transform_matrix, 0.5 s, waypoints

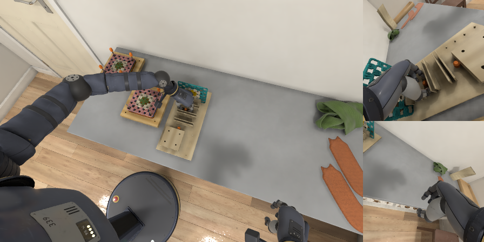R 470 -386 197, 0 0 -100, 99 12 0, 15, tips 15 26 124, 15 68 126, 6 43 74, -10 40 66, -22 39 59. L 620 110 26, -1 0 -100, -40 92 0, 18, tips 15 -24 124, 15 -70 126, 7 -43 74, -10 -40 66, -21 -39 60. Base. Camera 368 -139 794, 23 27 -93, 67 -74 -5
right matrix: -0.116 0.993 0.003 0.470 0.993 0.116 -0.002 -0.386 -0.002 0.003 -1.000 0.197; gripper: 0.015; thumb: 0.015 0.026 0.124; index: 0.015 0.068 0.126; middle: 0.006 0.043 0.074; ring: -0.010 0.040 0.066; little: -0.022 0.039 0.059
left matrix: -0.916 -0.402 -0.005 0.620 -0.402 0.916 0.002 0.110 0.004 0.004 -1.000 0.026; gripper: 0.018; thumb: 0.015 -0.024 0.124; index: 0.015 -0.070 0.126; middle: 0.007 -0.043 0.074; ring: -0.010 -0.040 0.066; little: -0.021 -0.039 0.060
base: 0.000 0.000 0.000

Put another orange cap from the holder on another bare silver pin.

right little: -0.021 0.039 0.059
left matrix: -0.915 -0.403 -0.003 0.622 -0.403 0.915 0.002 0.110 0.002 0.003 -1.000 0.025; thumb: 0.015 -0.023 0.124
